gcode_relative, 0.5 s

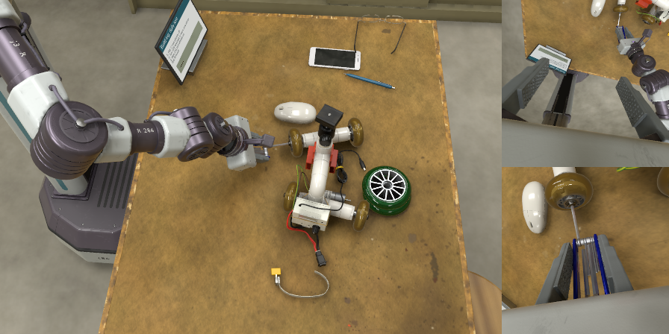R 576 -235 847, 44 39 -81, 25 -92 -30, 36. L 510 -71 1290, 0 0 -100, 0 -100 0, 104. Camera 629 -891 1896, -6 50 -86, 100 8 -2

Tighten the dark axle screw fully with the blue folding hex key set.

T1 G91 G1 X0.9 Y-3.1 Z-7.2 A25.7 B6.6 C1.3 S0.1
